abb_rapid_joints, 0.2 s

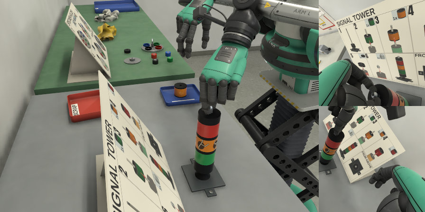R joints 103 24 -70 114 -104 85 -130, 407 70 267, 0 -1 -100, 78 63 0, 75, tips 15 2 125, 24 92 126, 6 92 125, -10 40 66, -21 39 59. L joints 144 71 -120 129 74 -98 99, 433 300 216, 1 -2 -100, -68 -73 1, 2, tips 15 -35 124, 16 -58 125, 7 -45 63, -10 -43 56, -22 -42 50. Torso joints 244. Base. Camera 614 761 518, -13 -84 -53, -99 15 -1
T_ROB_R: MoveAbsJ [103.2,24.5,-69.6,113.7,-104.3,85.3,-130.2], vmax, fine, tool0;
T_ROB_R: g_MoveTo 74.6;
T_ROB_R: Set_thumb [15.1,2.0,124.6];
T_ROB_R: Set_index [23.8,91.7,125.5];
T_ROB_R: Set_middle [6.2,91.6,125.3];
T_ROB_R: Set_ring [-9.8,40.0,66.5];
T_ROB_R: Set_little [-21.0,39.0,59.3];
T_ROB_L: MoveAbsJ [143.8,71.0,-120.3,129.3,73.9,-98.2,98.8], vmax, fine, tool0;
T_ROB_L: g_MoveTo 1.9;
T_ROB_L: Set_thumb [15.0,-34.9,123.7];
T_ROB_L: Set_index [16.1,-58.3,125.1];
T_ROB_L: Set_middle [6.9,-45.2,62.9];
T_ROB_L: Set_ring [-9.7,-42.6,55.8];
T_ROB_L: Set_little [-21.9,-41.5,50.5];
Set_torso [244.0];
Set_base [0.0,0.0,0.0];

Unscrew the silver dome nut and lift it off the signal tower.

T_ROB_R: MoveAbsJ [103.2,24.5,-69.5,113.8,-104.3,85.3,-130.1], vmax, fine, tool0;
T_ROB_R: g_MoveTo 74.7;
T_ROB_R: Set_thumb [15.2,1.7,124.7];
T_ROB_R: Set_index [23.8,91.4,125.5];
T_ROB_R: Set_middle [6.5,91.8,125.3];
T_ROB_R: Set_ring [-10.0,40.4,65.8];
T_ROB_R: Set_little [-20.7,38.9,59.2];
T_ROB_L: MoveAbsJ [143.2,59.7,-122.6,122.3,82.3,-107.7,123.3], vmax, fine, tool0;
T_ROB_L: g_MoveTo 0.0;
T_ROB_L: Set_thumb [16.6,-43.6,121.1];
T_ROB_L: Set_index [17.8,-47.2,121.3];
T_ROB_L: Set_middle [6.8,-45.2,62.8];
T_ROB_L: Set_ring [-9.8,-42.8,55.6];
T_ROB_L: Set_little [-21.3,-40.7,51.0];
Set_base [0.1,0.0,0.0];
